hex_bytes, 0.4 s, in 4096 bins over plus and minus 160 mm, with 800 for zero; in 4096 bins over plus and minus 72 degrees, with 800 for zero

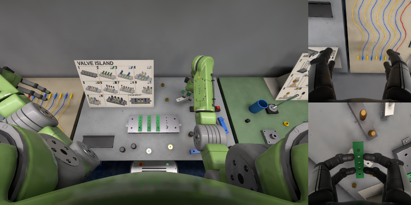R 215 670 408, 1 100 1, -50 1 -87, 17, tips 19 -18 130, 18 15 130, -18 16 130, -18 -17 130. L -574 504 304, 0 100 0, -100 0 0, 126, tips 18 74 147, 18 -74 147, -18 -74 147, -18 74 147. Base. Head 0 62. Camera 756, 0 88 47, 100 0 0

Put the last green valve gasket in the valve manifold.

674D467927FD80BB82FC8800800800800800800800800800800800800800800800800800800000800800800800800800800800800800800800800800800800800
